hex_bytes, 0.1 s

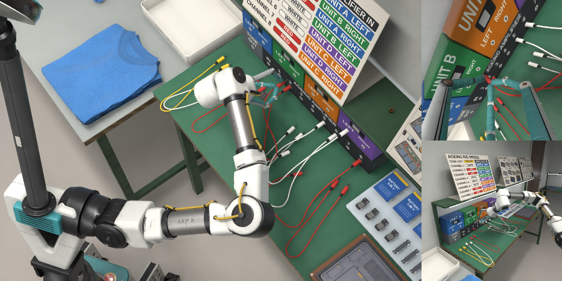R 45 1711 1055, 59 68 43, -55 73 -40, 11, tips 0 -24 199, 5 1 197, -6 0 197. Base. Camera 1829, -8 89 46, 100 9 0

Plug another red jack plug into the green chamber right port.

8077F7805800800800E9F800800800800800800800800800800800800
